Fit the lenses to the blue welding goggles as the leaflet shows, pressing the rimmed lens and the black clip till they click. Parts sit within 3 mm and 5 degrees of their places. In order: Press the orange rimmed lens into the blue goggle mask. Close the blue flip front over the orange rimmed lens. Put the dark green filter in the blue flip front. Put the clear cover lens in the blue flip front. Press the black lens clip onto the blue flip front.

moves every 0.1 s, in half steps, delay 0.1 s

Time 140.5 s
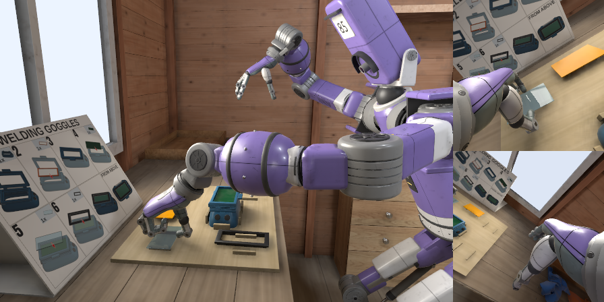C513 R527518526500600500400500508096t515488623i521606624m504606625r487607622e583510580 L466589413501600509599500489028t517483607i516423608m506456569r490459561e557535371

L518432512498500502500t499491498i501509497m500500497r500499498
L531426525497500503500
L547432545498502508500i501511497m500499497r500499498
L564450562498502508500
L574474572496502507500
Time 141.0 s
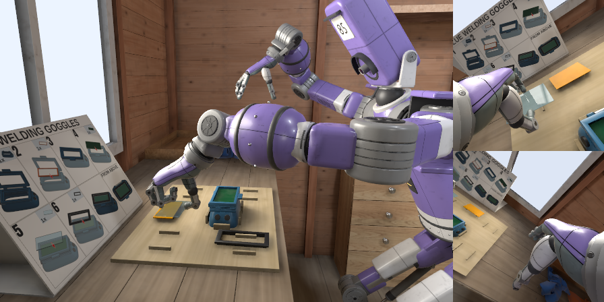C513 R527518526500600500400500508096t515488623i521606624m504606625r487607622e583510580 L474572420497600508599504489028t516482607i516423608m506455564r490458558e560528367

L579486577496502509500t500490497r500499498e508488494
L577498575496502509500e502492498
L571504567496502507500e495496505
L559508556499502504500
L543506545499502504500
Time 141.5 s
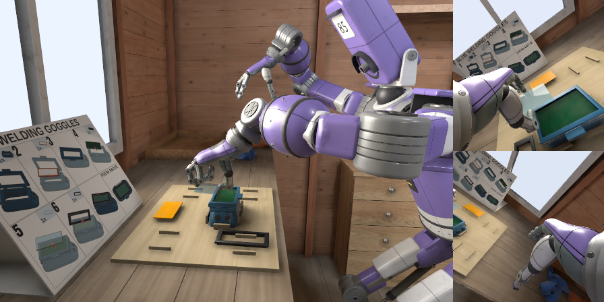C513 R527518526500600500400500508096t515488623i521606624m504606625r487607622e583511580 L493570438489599504598512487028t517482607i516423608m506455563r490457556e561527367

L528504531
L518506520498500502500
L511504515
L506502508
L503500503
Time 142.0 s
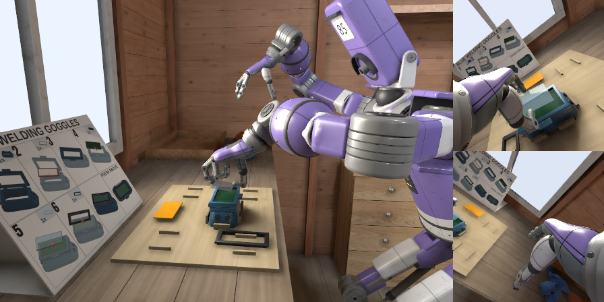C513 R527518526500600500400500508096t515488623i521606624m504606625r487607622e583510580 L499571445487599504598514487028t517482607i516423608m506455563r490457556e559528369

hold
hold
hold
L499508504506504499500
L501516506511504498500
L503520505
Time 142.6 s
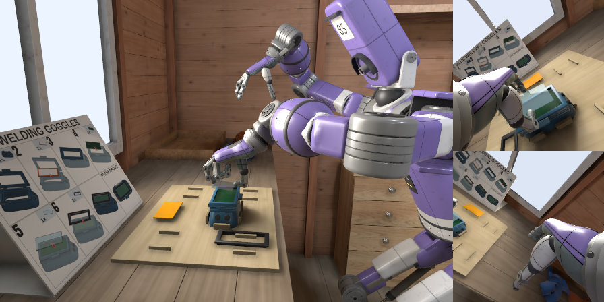C513 R527518526500600500400500508096t515488623i521606624m504606625r487607622e583510580 L499572445487599506598514485028t517482607i516423608m506455563r490457556e559529368

L503516503502502500500
L502512502
L500510502
L504508501501500496500
L508506500500498492500
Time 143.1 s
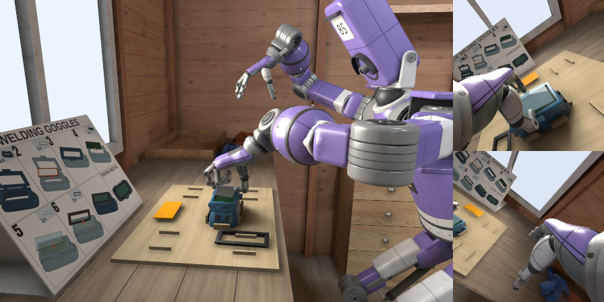C513 R527518526500600500400500508096t515488623i521606624m504606625r487607622e583510580 L500576446487599508598514485028t517482607i516423608m506455563r490457556e559531368

L506504501499498485500
L501504504498498481500
L499504506500498484500
L498504508500500490500
L501502506501500494500e497492503
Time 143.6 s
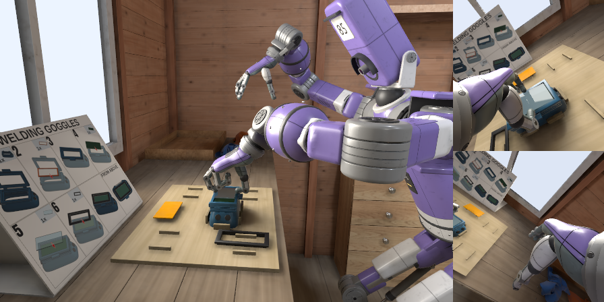C513 R527518526500600500400500508096t515488623i521606624m504606625r487607622e583510580 L501577447500600508599501487028t517482607i516422608m506455563r490457556e557530371

L499500504502500498500t498491497i502511496m500500499
hold
L502502502
hold
hold
